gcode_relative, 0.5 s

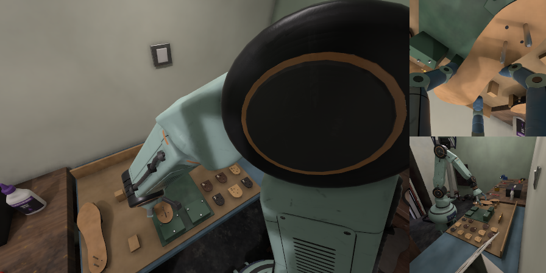R 392 168 127, 44 -4 -90, -8 99 -9, 68, tips 0 -42 148, 36 23 147, -36 21 147. Base. Camera 43 167 676, 63 -38 -68, -52 -86 0

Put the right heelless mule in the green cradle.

G91 G1 X-6.9 Y-98.8 Z-7.8 A0.1 B-0.4 C-0.3 S53.2
